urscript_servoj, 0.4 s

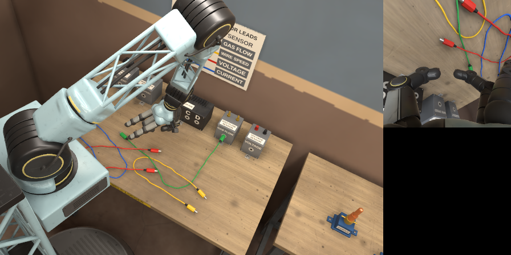R joints 21 53 25 121 -24 20 -133, 553 66 95, -13 21 -97, -87 43 22, 27, tips 0 -26 158, 30 125 157, 0 24 160, -30 125 157. Torso joints 715. Base. Camera -102 -538 1227, 53 35 -77, 67 -73 13
servoj([0.3649, 0.9246, 0.4365, 2.1055, -0.4245, 0.3433, -2.3190])
rq_move(210)
set_thumb([0.000, -0.026, 0.158])
set_index([0.030, 0.125, 0.157])
set_middle([0.000, 0.024, 0.160])
set_ring([-0.030, 0.125, 0.157])
set_torso([0.715])
set_base([0.000, 0.000, 0.0000])

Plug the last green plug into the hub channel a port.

servoj([0.1213, 0.8887, 0.3488, 2.2191, -0.5473, 0.1948, -2.2833])
rq_move(209)
set_index([0.030, 0.125, 0.156])
set_ring([-0.030, 0.125, 0.156])
set_base([0.000, 0.000, 0.0005])
